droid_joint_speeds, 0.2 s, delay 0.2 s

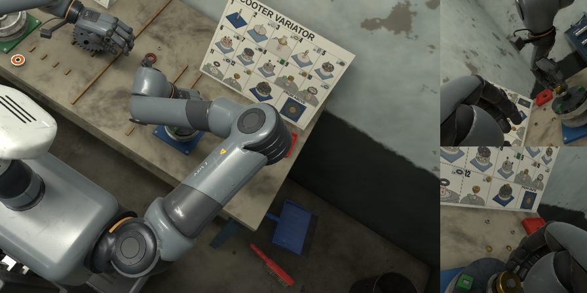R joints 110 42 -113 124 74 -83 151, 494 -58 129, 0 -1 -100, 69 -72 1, 29, tips 16 23 124, 26 69 125, 6 68 125, -14 43 56. L joints 23 83 -25 111 145 -46 -70, 519 190 186, 16 -51 -84, -25 81 -54, 31, tips 17 -23 123, 26 -70 124, 6 -71 125, -15 -71 121. Torso joints 660. Base. Camera 23 -277 1106, 41 7 -91, 52 -84 17

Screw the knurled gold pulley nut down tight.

[0.00, 0.00, 0.00, 0.00, 0.00, 0.00, 0.00, 0.30, -0.002, -0.048, 0.000, 0.007, 0.053, 0.000, 0.000, 0.054, 0.000, 0.001, -0.001, 0.018, 0.00, 0.00, 0.00, 0.00, 0.00, 0.00, 0.00, 0.68, 0.000, 0.000, 0.000, 0.000, 0.000, 0.000, 0.000, 0.000, 0.000, 0.000, 0.000, 0.000, 0.000, 0.000, 0.000, 0.00]
